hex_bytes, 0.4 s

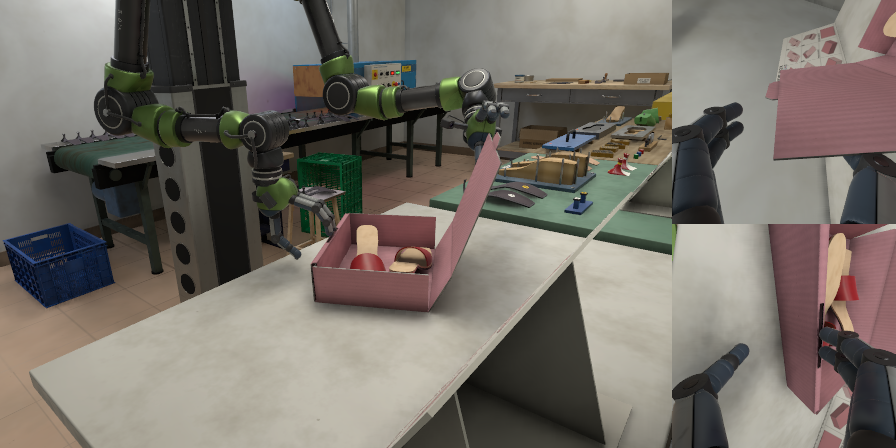R -62 348 874, 60 79 -15, 76 -62 -19, 78, tips 0 -48 146, 12 47 146, -12 47 147. L 293 163 884, -10 4 -99, -12 99 5, 90, tips 0 54 145, 12 -53 147, -12 -53 147. Base. Camera 1213, -1 34 94, 100 4 0

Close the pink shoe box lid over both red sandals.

7F47C983E80080080062C8008008008008008008008008008008008008008008004B08007EF80B800800800800800800800800800
